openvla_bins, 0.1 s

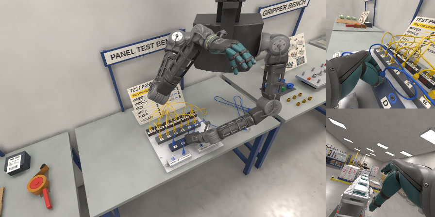R 275 -143 666, 52 86 -3, 6 -7 -100, 96, tips 15 -12 123, 21 106 124, 4 106 125, -13 107 122. L 174 187 1315, -5 10 99, 98 -19 7, 1, tips 16 -35 124, 16 -57 126, 7 -45 63, -10 -43 56. Base. Camera 1109, -9 -73 -68

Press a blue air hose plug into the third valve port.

128 128 128 128 128 128 255 128 128 128 128 128 128 128 128 128 128 128 128 128 128 128 128 128 128 0 127 141 130 126 114 131 128 129 131 128 127 129 128 128 128
